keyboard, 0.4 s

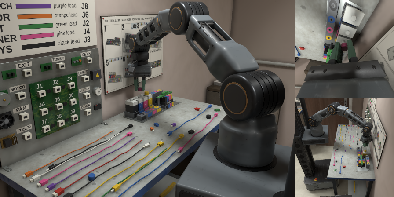R -35 331 1152, 0 100 -1, -99 0 10, 18. Base. Camera 1301, 0 32 95, 100 0 0

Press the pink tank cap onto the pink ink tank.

> d3 f11 w5 x18
